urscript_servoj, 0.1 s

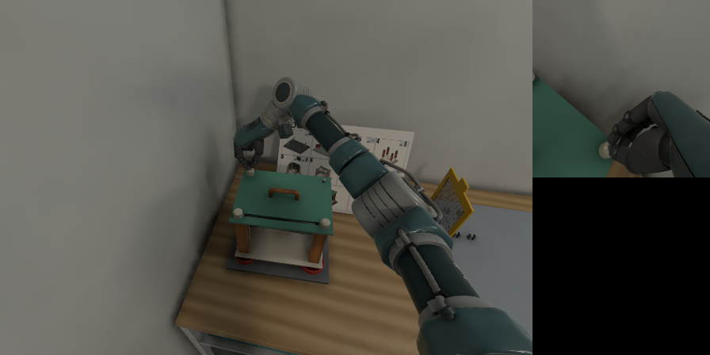R joints 70 12 -50 51 83 -82 -58, 666 13 256, 1 0 -100, 6 100 0, 0, tips 15 41 124, 24 52 125, 6 51 125, -10 40 66, -22 39 59. Torso joints 847. Base. Head -3 44. Camera 137 -6 721, 71 -3 -70, -5 -100 0
servoj([1.2288, 0.2104, -0.8772, 0.8833, 1.4505, -1.4313, -1.0104])
rq_move(255)
set_thumb([0.015, 0.041, 0.124])
set_index([0.024, 0.052, 0.125])
set_middle([0.006, 0.051, 0.125])
set_ring([-0.010, 0.040, 0.066])
set_little([-0.022, 0.039, 0.059])
set_torso([0.847])
set_base([0.000, 0.000, 0.0000])
set_head([-0.0489, 0.7734])

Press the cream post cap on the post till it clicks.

servoj([1.2236, 0.2094, -0.8772, 0.8758, 1.4489, -1.4264, -1.0199])
rq_move(254)
set_thumb([0.018, 0.062, 0.115])
set_index([0.021, 0.042, 0.121])
set_middle([0.005, 0.040, 0.119])
set_ring([-0.010, 0.040, 0.063])
set_little([-0.021, 0.039, 0.057])
set_head([-0.0502, 0.7733])
